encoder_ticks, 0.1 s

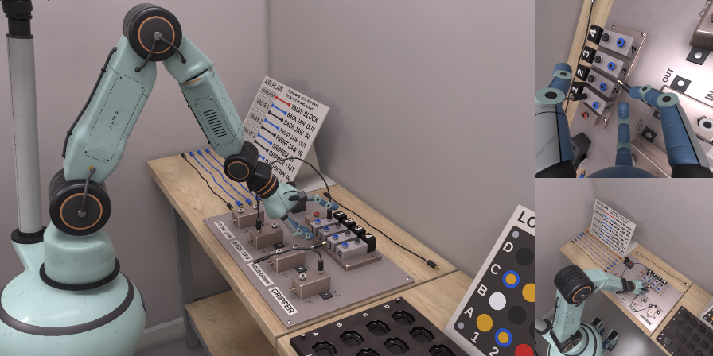R joints 14 16 133 -147 18 -29, 454 -170 67, 54 -33 -77, -75 21 -62, 64, tips 0 -85 146, 15 9 146, -15 9 146. Torso joints 255. Camera -279 -1015 755, 53 73 -44, 81 -59 -2
2209,2229,3557,375,2249,1720,64,0,-85,146,15,9,146,-15,9,146,255

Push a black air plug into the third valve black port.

2219,2229,3523,499,2176,1537,65,0,-85,145,15,9,146,-15,9,146,255
